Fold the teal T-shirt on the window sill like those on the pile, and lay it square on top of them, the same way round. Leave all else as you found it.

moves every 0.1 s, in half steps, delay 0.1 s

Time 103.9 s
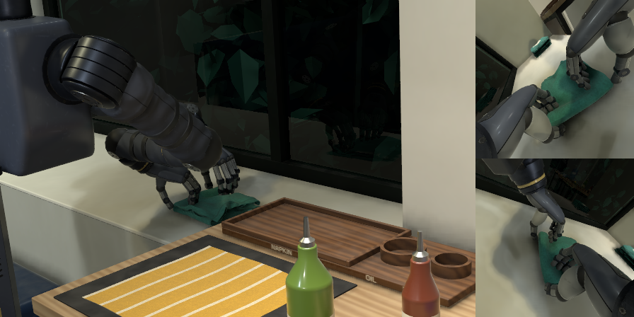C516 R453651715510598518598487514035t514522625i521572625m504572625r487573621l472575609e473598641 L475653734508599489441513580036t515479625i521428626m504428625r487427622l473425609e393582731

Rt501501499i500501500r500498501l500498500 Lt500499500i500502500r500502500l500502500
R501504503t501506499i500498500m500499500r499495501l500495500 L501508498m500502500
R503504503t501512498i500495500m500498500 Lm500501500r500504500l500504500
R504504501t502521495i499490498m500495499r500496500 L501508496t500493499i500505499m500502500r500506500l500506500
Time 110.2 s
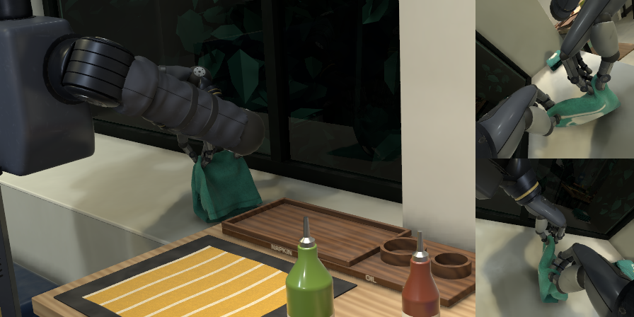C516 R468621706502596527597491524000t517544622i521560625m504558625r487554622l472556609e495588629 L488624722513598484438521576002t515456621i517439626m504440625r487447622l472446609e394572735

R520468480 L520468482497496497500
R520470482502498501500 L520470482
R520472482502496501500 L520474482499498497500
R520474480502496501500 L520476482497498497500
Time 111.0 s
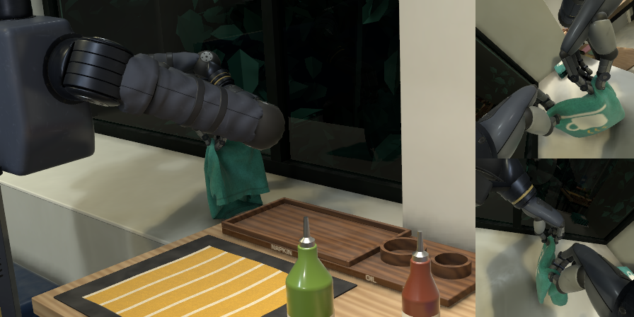C516 R476609697499595530596492528000t517544622i521560625m504558625r487554622l472556609e505583618 L497612714516597481436525573002t515456621i517439626m504440625r487447622l472446609e398568734

R521478478502498501500 L518478479
R522480476502498501500 L520480480498498499500
R522480476 L521482478499498497500
R521482478500498500500 L520484480497498497500e513488494
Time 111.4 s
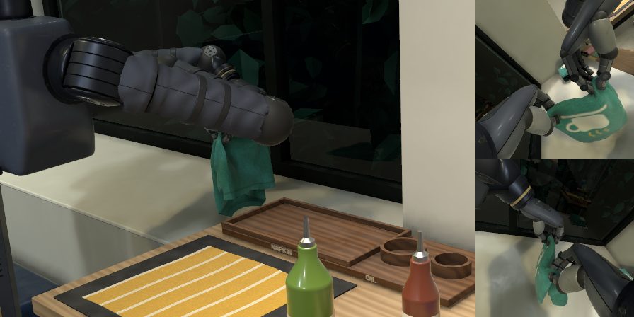C516 R481605693499595531595492529000t517544622i521560625m504558625r487554622l472556609e509580612 L502608710518596480435527571002t515456621i517439626m504440625r487447622l472446609e401567732

R520484480500496500500 L518484481e513488494
R520486482 L515488482498498499500
R515488482 L514490484
R511492487 L513490488499498497500
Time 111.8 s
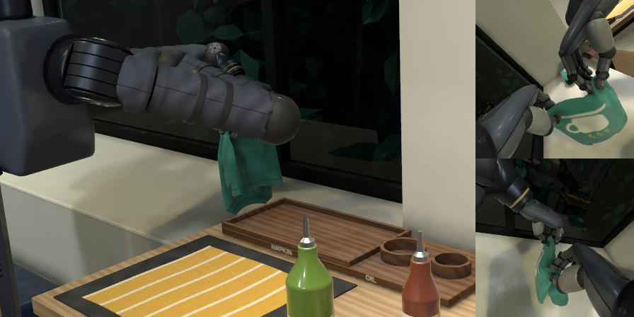C516 R485601688498595531595492531000t517544622i521560625m504558625r487554622l472556609e512578605 L505605706519596478435529570002t515456621i517439626m504440625r487447622l472446609e404565731

R510494489 L510492489
R507494492 L508496490
R507496494 L507496494
R504498495 L503498497
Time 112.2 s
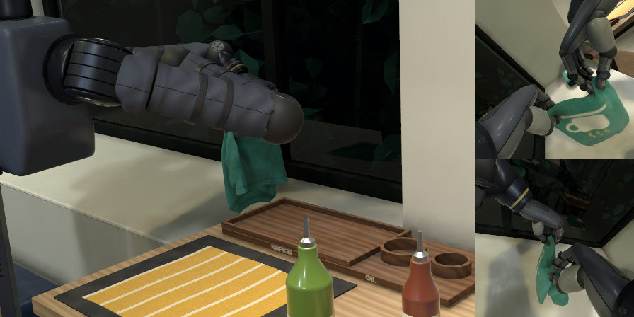C516 R488600686498595531595492530000t517544622i521560625m504558625r487554622l472556609e513577602 L508604704520595478435530569002t515456621i517439626m504440625r487447622l472446609e406565730

R501500498
hold
hold
hold
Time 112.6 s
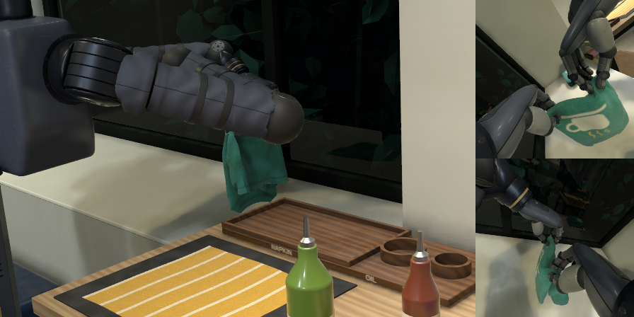C516 R488600686498595531595492530000t517544622i521560625m504558625r487554622l472556609e513577601 L508604703520595478435530569002t515456621i517439626m504440625r487447622l472446609e406564729

hold
hold
hold
hold
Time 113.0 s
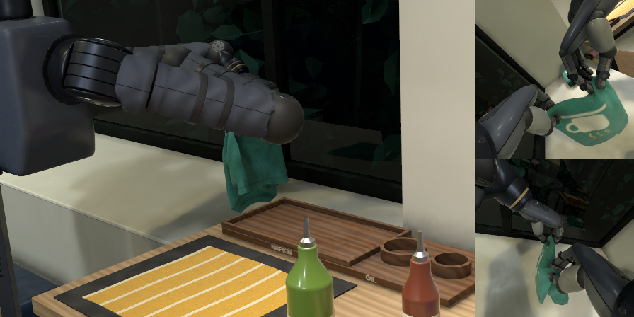C516 R488600686498595531595492530000t517544622i521560625m504558625r487554622l472556609e513577601 L508604703520595478435530569002t515456621i517439626m504440625r487447622l472446609e406564729

hold
hold
hold
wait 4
R499500502502498501500 L497500501
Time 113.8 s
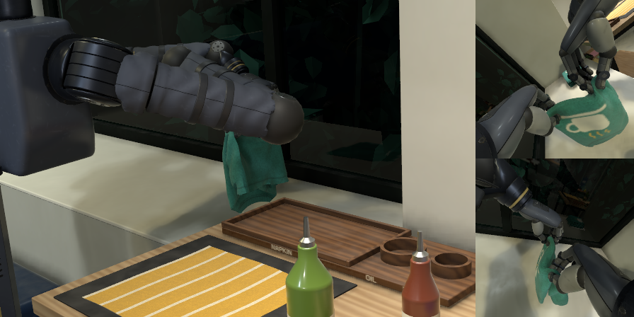C516 R488600686498595531595492530000t517544622i521560625m504558625r487554622l472556609e513577601 L508604703520595478435530569002t515456621i517439626m504440625r487447622l472446609e406564729

B500500498
L499500504500498500500 B500500497
R497498501 L499498504 B500500495
R497500503 L496498505 B500500493
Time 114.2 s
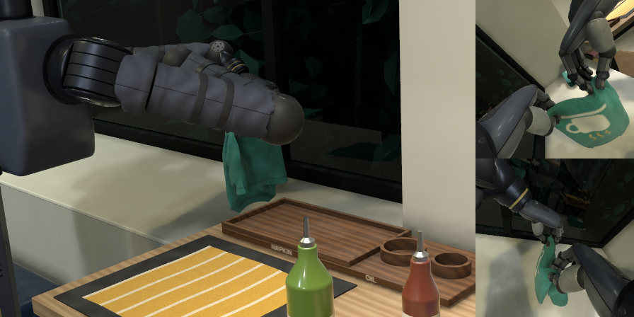C516 R488600686498595532595492531000t517544622i521560625m504558625r487554622l472556609e513577600 L508604703520595478434530569002t515456621i517439626m504440625r487447622l472446609e406565729

R495500507500498500500 L493500506500498500500 B500500492
R495500509 L492500510 B500500491
R492498510500496500500 L491500514500496500500 B500500490
R491498512 L490498516 B500500489
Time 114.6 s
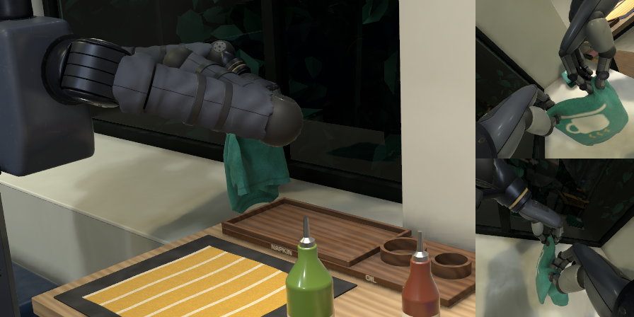C516 R489600685498595532595492529000t517544622i521560625m504558625r487554622l472556609e512577599 L509604702520595478435530570002t515456621i517439626m504440625r487447622l472446609e407565730

R491500514500496500500 L487500517500496500500 B500500487
R487500517500494500500 L487500519500496500500 B500500486
R487500519500494500500e501492515 L484500520500494500500 B500500485
R486500520500494500500e499492519 L483498524500494500500 B500500484
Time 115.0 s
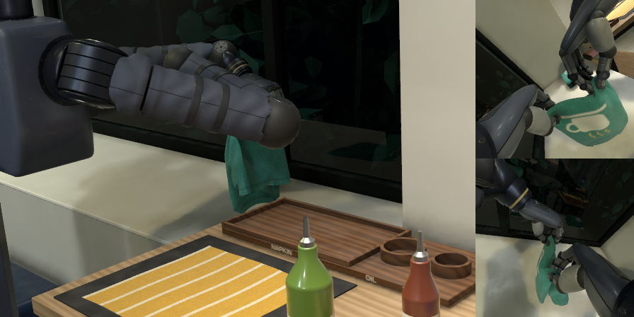C516 R489600684498595532595492529000t517544622i521560625m504558625r487554622l472556609e511577597 L510604701520595478436530571002t515456621i517439626m504440625r487447622l472446609e408565732

R486498520500494500500 L480500525500494500500 B500500483
R484500522500494500500 L481500527500494500500 B500500482
R485500524500494500500 L479500528500494500500e473496520 B500500481
R482500525500494500500 L478500530500494500500e471494521 B500500480
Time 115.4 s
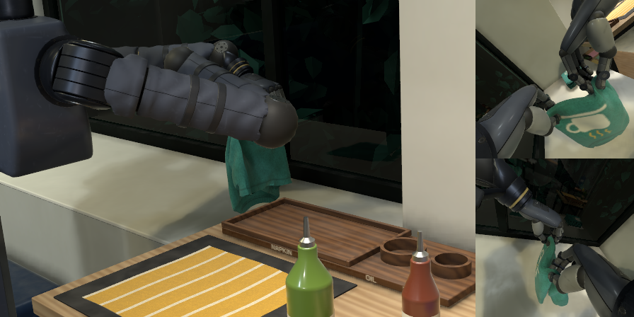C516 R490600683498595532596492529000t517544622i521560625m504558625r487554622l472556609e510576595 L510603700520595478436530571002t515456621i517439626m504440625r487447622l472446609e409565734

R481498527500492500500 L478500532500492500500e466496522 B500500479
R481498529500492500500 L475500533500492500500 B500500478
R481498529500492500500 L474500535500492500500 B500500478
R480500531500492500500 L474500537500492500500 B500500477
